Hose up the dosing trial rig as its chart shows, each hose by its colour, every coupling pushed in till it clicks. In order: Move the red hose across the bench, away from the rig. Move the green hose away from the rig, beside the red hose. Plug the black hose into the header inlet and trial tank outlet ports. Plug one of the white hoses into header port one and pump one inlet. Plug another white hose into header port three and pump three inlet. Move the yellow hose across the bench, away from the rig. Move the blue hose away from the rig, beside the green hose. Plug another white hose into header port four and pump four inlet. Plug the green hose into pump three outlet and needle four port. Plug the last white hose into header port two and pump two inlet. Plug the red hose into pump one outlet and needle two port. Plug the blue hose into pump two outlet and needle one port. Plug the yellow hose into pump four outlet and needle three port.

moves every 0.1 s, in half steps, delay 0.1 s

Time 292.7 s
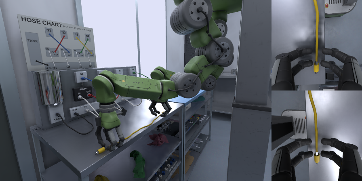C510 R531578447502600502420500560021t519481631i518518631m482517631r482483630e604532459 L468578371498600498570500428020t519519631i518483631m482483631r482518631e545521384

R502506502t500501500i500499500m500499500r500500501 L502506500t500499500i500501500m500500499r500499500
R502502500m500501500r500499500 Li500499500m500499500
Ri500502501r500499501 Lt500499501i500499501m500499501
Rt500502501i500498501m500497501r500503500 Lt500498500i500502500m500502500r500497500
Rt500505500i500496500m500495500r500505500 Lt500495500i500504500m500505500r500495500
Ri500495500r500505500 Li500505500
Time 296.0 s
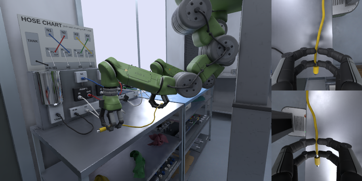C510 R530566452500600503416499554001t519491631i518508631m482510630r482490631e603528459 L468565384493600500564504424001t519509631i518492631m482490630r482508630e547520385

R497454578504468504500 L493430662512532516500
R499456578506468504500 L495428660512532516500
R499456578506468504500 L501430642512532514500
R502458576506468504500 L511434620512532514500
R510462572506468506500 L525440604510532514500
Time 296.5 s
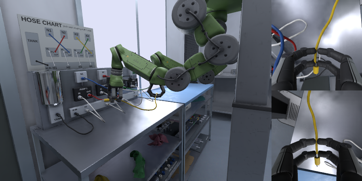C510 R529553474494600505403493524001t519491631i518508631m482510630r482490631e603521462 L465545430480597512536519409001t519509631i518492631m482490630r482508630e540515390

R520468568508468508500e522480502 L545448582506532514500e502500514
R532474566510466512500e534488498 L574458518504532512500
R540480564508466514500e540500492 L598466461502532510500
R544480562508466514500 L600470475500534510500
R542480562510466514500 L588472523500534510500
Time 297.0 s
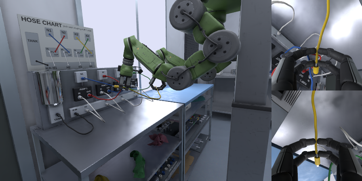C510 R534545494483598508402484492001t519491631i518508631m482510630r482490631e610517462 L480532443474594523505525403001t519509631i518492631m482490630r482508630e547515387

R534484566510466514500 L574476564498532508500
R522486570510466512500 L565478586498532508500
R500482572510466512500 L561476596498534508500
R480482570508466514500 L563474598500534508500e478496546
R470482570508464514500 L565472596500532508500e480496556
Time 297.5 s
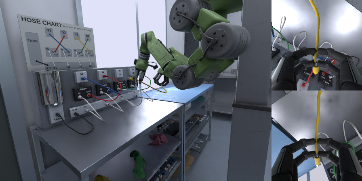C510 R541540512468594508413473459001t519491631i518508631m482510630r482490631e612518461 L501525459473591530473523407001t519509631i518492631m482490630r482508630e548513387

R478482570506466512500 L557474592498532508500e484492566
R526482566500468506500 L525472586496532504500
R568484560492468500500 L491476578494530500500
R528486558486470494500 L460478566490526498500
R462488560484474490500 L442480558488524496500
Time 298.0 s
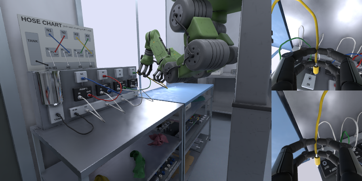C510 R544536530459591496432467434001t519491631i518508631m482510630r482491630e605512473 L510518483478591534446517418001t519509631i518492631m482490630r482508630e543509405

R424498556482478486500 L428482554486520488500
R418508549482482484500 L424484552482516476500
R422518533486490486500 L428486546478510468500
R432524514490496488500 L438488540478504466500
R440528498494500490500 L452494530484502472500
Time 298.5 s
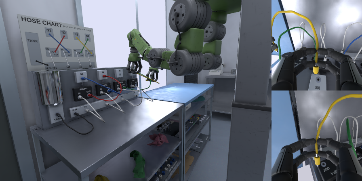C510 R528537544473592473442462428001t519491631i518508631m482510630r482491630e587498499 L493514499498598520435514426001t519509631i518492631m482490630r482508630e527489426

R446526486498500494500 L462504524494500482500
R454522480 L470512520498498492500
R464518486 L478514512
R478512494 L486512508
R490506498 L492508504
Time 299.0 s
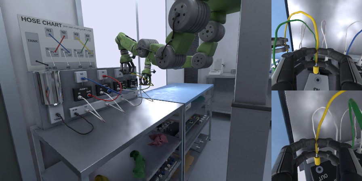C510 R515544543479593469440463429001t519491631i518508631m482510630r482491630e577499503 L484516506514599510437517424001t519509631i518492631m482490630r482508630e515478438

R496502500 L494502502
L498500498502500500500
hold
hold
hold
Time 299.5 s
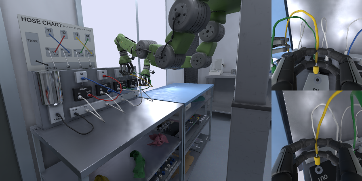C510 R513545543478593470440463429001t519491631i518508631m482510630r482491630e576499504 L483518508514598511437517424001t519509631i518492631m482490630r482508630e515480438

R500498496
R500498494 L502498494
hold
hold
hold
R488496504498502498500 L486498502502496502500
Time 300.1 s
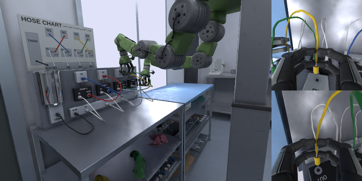C510 R513545543478593470440463429001t519491631i518508631m482510630r482491630e576500503 L483518507514598511437517424001t519509631i518492631m482490630r482508630e515480438

R476496510 L474498508504492506500
R476496510500502498500 L474498510
R482498510 L482498510
R490498506 L490496504
R496498502m500491495 L494496502
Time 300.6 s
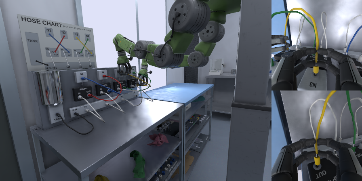C510 R508545546479593469439463430001t519491631i518508631m482510630r482490630e572497507 L478518510511599513439517423001t519509631i518492631m482490630r482508630e512479440

L492500502t500495497i500508495m500507497r500494496
Lt500494497i500509495m500508497r500493496
Lt500494496i500510494m500509496r500492495
hold
L494500498
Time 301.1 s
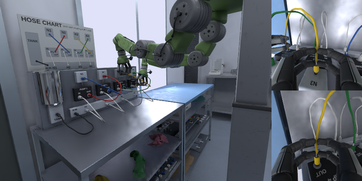C510 R508545546479593469439463430001t519491631i518508631m482510630r482490631e571496508 L478517510510599514439517423001t519509631i518492631m482490630r482508630e512479441

L504500492
L514500484
L518500482
L518496484
R502494498 L512496488
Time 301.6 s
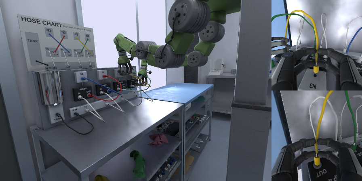C510 R507545546479593469439463430001t519491631i518508631m482510630r482490630e571496508 L480517508510599514439517422001t519509631i518492631m482490630r482508630e514481438

L506498492
L502500496
hold
hold
hold
